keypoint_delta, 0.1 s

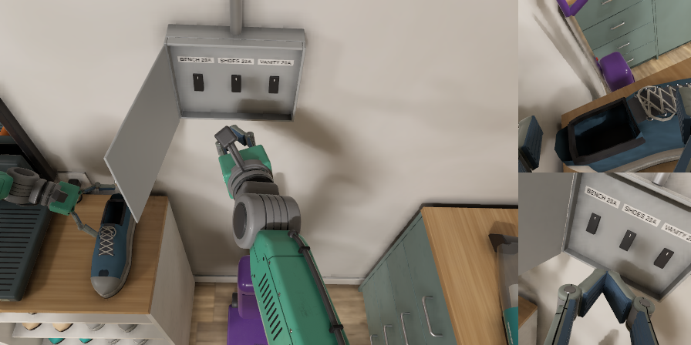R -29 504 430, -25 27 93, 95 -12 29, 0. L -383 915 493, 89 45 -7, -16 16 -97, 116. Camera 1908, 3 82 57, 100 -4 0

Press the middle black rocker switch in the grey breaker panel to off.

R481515540534496510535499504 L500500500500500500500500500
